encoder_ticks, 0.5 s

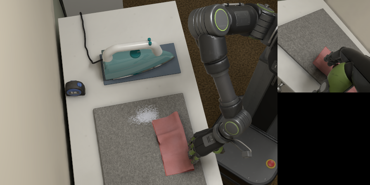R joints 133 24 37 117 88 60 -57, 453 -80 85, -13 12 -98, 74 -65 -17, 83, tips 16 -1 113, 25 98 110, 6 100 115, -11 97 111, -29 93 93. Torso joints 821. Camera 935 32 1459, -35 -28 -89, -58 81 -3
3559,2323,2466,3379,3051,2732,1398,83,16,-1,113,25,98,110,6,100,115,-11,97,111,-29,93,93,821

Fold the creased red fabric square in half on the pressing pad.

3505,2304,2440,3348,3005,2697,1423,83,16,-2,113,25,101,110,6,103,115,-12,102,110,-29,98,91,821
